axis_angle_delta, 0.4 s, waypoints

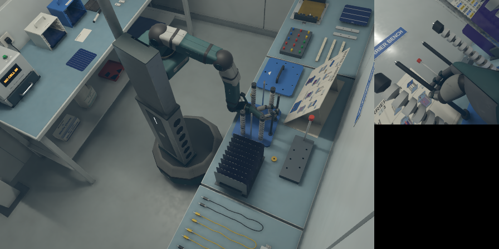R 227 -587 134, 76 -64 14, -64 -76 3, 6, tips 14 36 125, 24 57 125, 5 56 125. Base. Camera -630 -1005 1564, 30 44 -85, 65 -75 -16

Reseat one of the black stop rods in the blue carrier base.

position: 0.0 0.0 -0.6; gripper: 0.0; thumb: 0.1 2.0 -0.8; index: -0.2 -0.9 -0.3; middle: 0.0 -1.3 -0.7
base: 0.0 0.0 0.0
